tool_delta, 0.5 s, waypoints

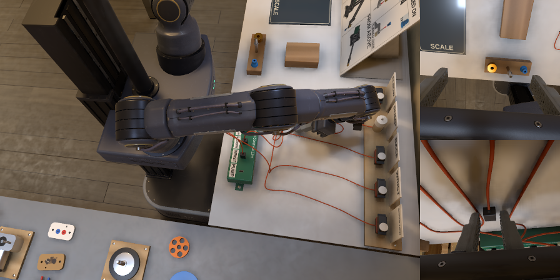R 128 990 506, -66 74 14, -20 0 -98, 26. L 108 728 854, 0 100 0, -17 0 -98, 110. Base. Camera 1009, -14 89 43, 99 15 0

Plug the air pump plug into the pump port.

R498500494500502498474 L500500500500500500500
